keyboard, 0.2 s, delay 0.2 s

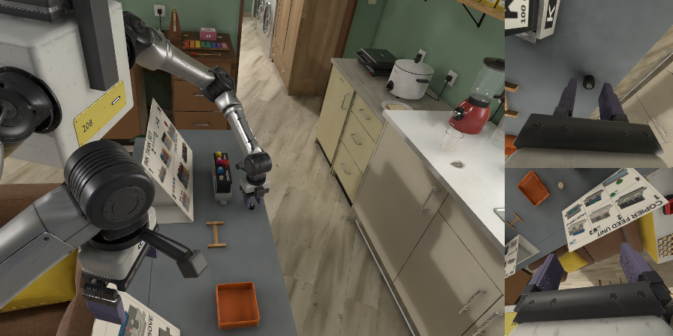R -125 430 277, 0 100 0, -20 0 -98, 94. L 95 892 930, 0 100 0, 91 0 42, 38. Base. Camera 1791, 7 62 78, 99 -10 0

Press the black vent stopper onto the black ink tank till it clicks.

L> f8
